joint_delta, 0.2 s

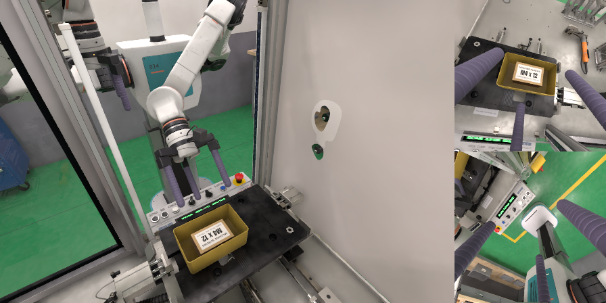R joints 108 62 111 117 46 160 173, 441 -265 444, 0 0 -100, 0 -100 0, 116. L joints 129 -10 48 84 -83 -56 144, 726 -149 283, 74 -2 -67, 30 -88 37, 116. Torso joints 768. Camera 1083 -276 665, -71 40 -58, 52 86 -4

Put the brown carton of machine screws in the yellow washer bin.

R498500500500500499501500 L550521517563522484519500 T501
